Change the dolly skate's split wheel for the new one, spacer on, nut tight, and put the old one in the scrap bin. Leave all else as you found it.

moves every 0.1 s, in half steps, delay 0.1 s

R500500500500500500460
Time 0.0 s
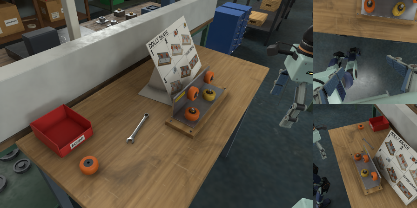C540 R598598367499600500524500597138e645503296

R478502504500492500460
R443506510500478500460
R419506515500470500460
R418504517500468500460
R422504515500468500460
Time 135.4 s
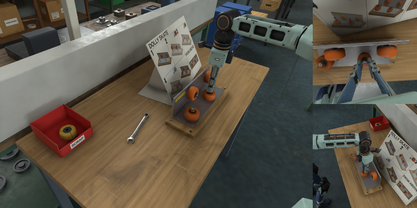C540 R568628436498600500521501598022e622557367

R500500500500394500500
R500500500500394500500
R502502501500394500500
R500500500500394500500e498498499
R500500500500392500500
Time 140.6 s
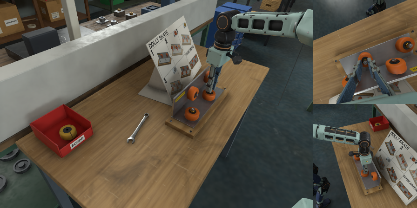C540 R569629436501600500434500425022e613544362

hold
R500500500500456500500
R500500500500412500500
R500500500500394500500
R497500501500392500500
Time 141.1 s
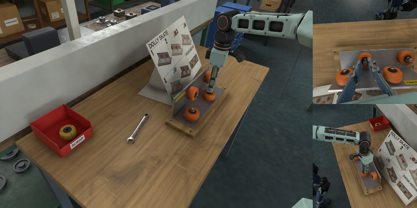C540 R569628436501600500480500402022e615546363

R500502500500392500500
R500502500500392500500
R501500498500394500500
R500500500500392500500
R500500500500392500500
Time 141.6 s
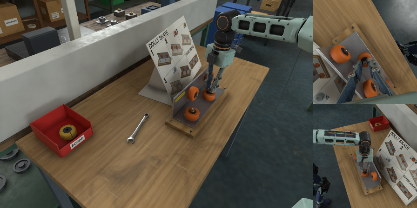C540 R569629436500600501572501431021e618550364

R500500500500392500500
R500500500500392500500
R500500500500394500500
R500502500500394500500
R500500500500394500500
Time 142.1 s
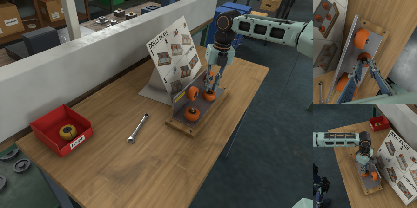C540 R568629437499600501597501524022e620554366

R500500500501392498500
R500500500500392500500
R500500500500394500500
R500500500500394500500
R498502499500394500500
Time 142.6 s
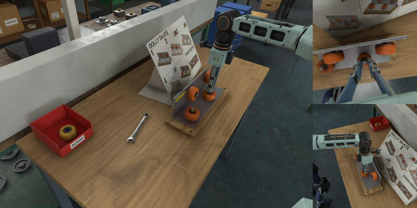C540 R568629436499600500531501595021e622557367

R500500500500394500500
R500500500500394500500
R500500500500394500500
R500502500500392500500e500502500
R500500500500392500500
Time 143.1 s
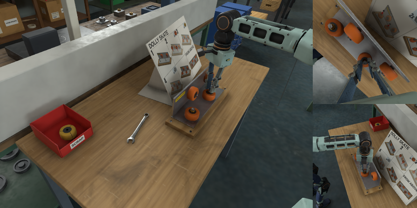C540 R568629436499600498436501577021e622560367

R500498500502392501500
R499500502502400501500
R502500501500438500500
R500500500
hold
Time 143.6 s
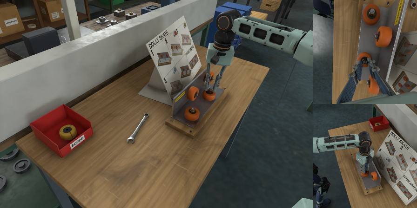C540 R568629436500600498402500520022e623561368

hold
R500500500501500498486
hold
R500500500500500500500
hold
hold
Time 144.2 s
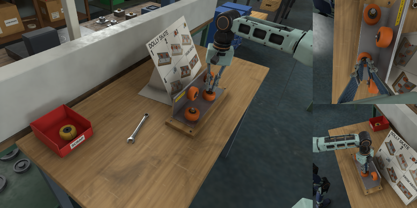C540 R568629436500600499402500520012e623561367

hold
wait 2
R500500500500548500500
R500500500500598500500
R500500500500614500500
R502502501500616500500
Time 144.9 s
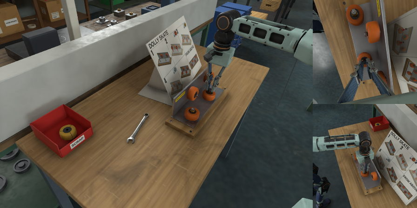C540 R568629436499600499428500570012e622559367

R502502501500616500500
R502502501500618500500
R501500503500616500500
R501500503500616500500
R501500503500614500500
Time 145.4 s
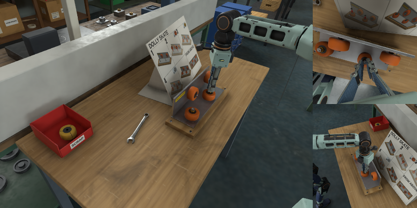C540 R568629436498600500529501596012e621556366

R501502503500616500500
R501500503501618498500
R501500503501616498500
R501500503500614500500
R501500503500616500500e486480493
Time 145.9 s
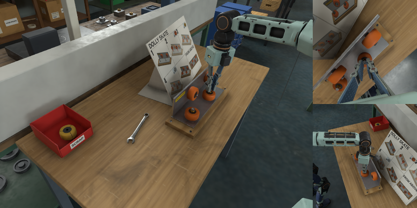C540 R568629436499600501598500519012e619552365

R501500503500616500500
R501500503501616498500
R501500503501618498500
R502500504501618498500
R502500504501616498500
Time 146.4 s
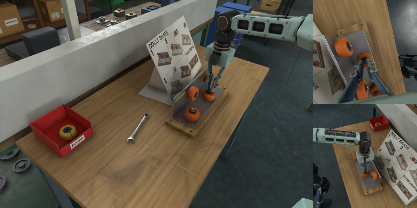C540 R568629436501600500562500422012e615547363

R502500504501616498500e497494498
R502500504501616498500e503500499
R502500504500616500500e503500499
R502500501501616498500
R502500501501610498500
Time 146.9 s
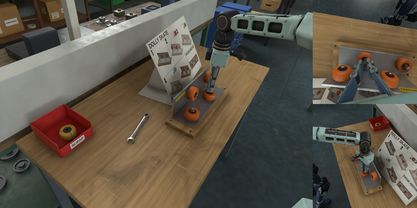C540 R568629436501600499460500408012e614546363

R502500501501570498500
hold
hold
hold
R502500501500500500514
R502500501500500500509
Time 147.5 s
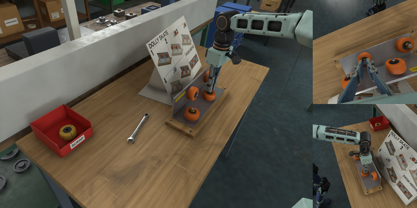C540 R568629436501600499434500425012e613544362

hold
hold
hold
hold
hold
R500500500500456500500
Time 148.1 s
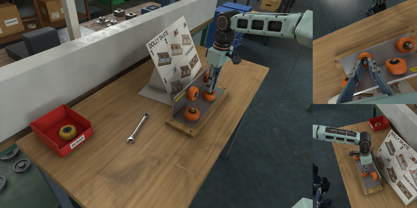C540 R568629436501600499434500425022e613544362

R500500500500412500500
R500500500500394500500
R500502500500392500500
R500500500500392500500
R500500500500394500500
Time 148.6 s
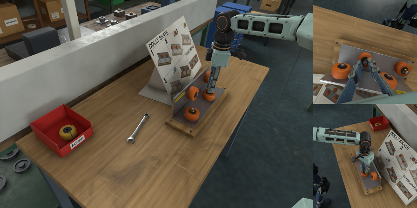C540 R569629436501600500510500401021e616548364

R498500499500392500500
R500500500500392500500
R501500498500394500500
R501502498500394500500
R500500500500394500500
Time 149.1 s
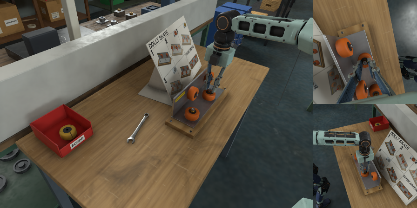C540 R569629436500600502590500456021e620552365

R500500500498394499500
R500500500498392499500
R499500502500392500500
R500502500500392500500
R500500500500392500500
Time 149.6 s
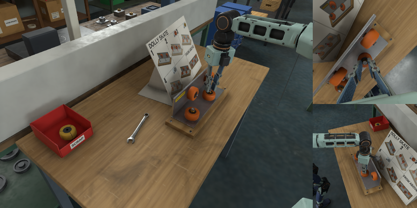C540 R568629437499600501585500552021e621556366

R500500500500394500500
R500500500500392500500
R500500500500394500500
R500500500500392500500
R500502500500392500500
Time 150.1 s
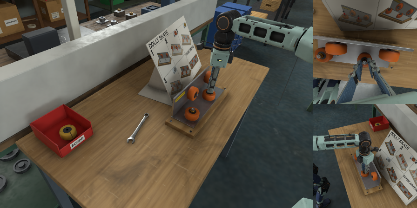C540 R568629436498600500502500600021e622559367

R500502500500394500500
R500500500500394500500e498496499
R500500500500392500500
R500500500500392500500
R500500500500400500500
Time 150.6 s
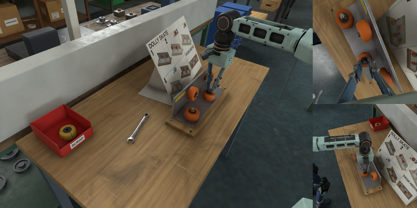C540 R568629436499600498416500555021e623560367

R499500502502438501500e499496497
R500500500500478500500
hold
R500500500500500500500
R500502500500500500486
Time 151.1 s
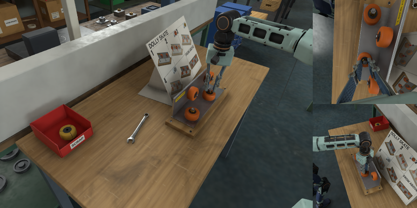C540 R568629436500600498402500520022e622560367

hold
hold
hold
hold
hold
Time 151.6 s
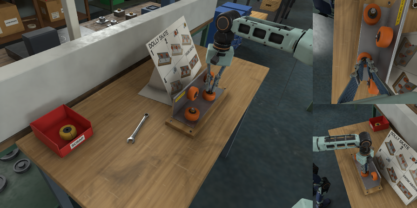C540 R568629436500600498402500520012e622560367

R500500500500548500500
R500498500500598500500
R500498500500614500500
R500498500500614500500
R500498500501616498500
